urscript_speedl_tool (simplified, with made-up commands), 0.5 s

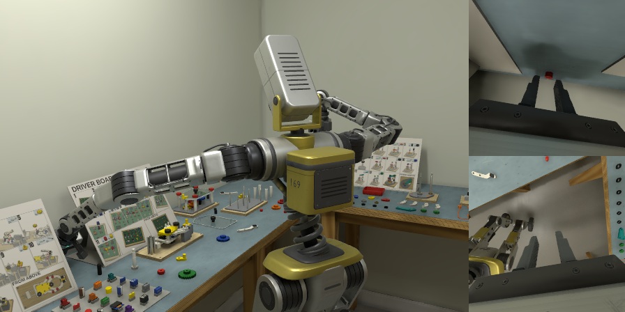R 341 308 1728, 0 100 0, 62 0 78, 33. L -627 604 1382, -51 74 44, -65 0 -76, 28. Base. Camera 629, 0 19 98, 100 2 0

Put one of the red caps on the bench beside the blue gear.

right: speedl(in_tool([0.000, 0.000, 0.000, 0.00, 0.00, 0.00]), a=5)
right: rq_move(179)
left: speedl(in_tool([0.012, -0.003, 0.014, 0.00, 0.00, 0.00]), a=5)
left: rq_move(190)
set_base([0.000, 0.000, 0.000])
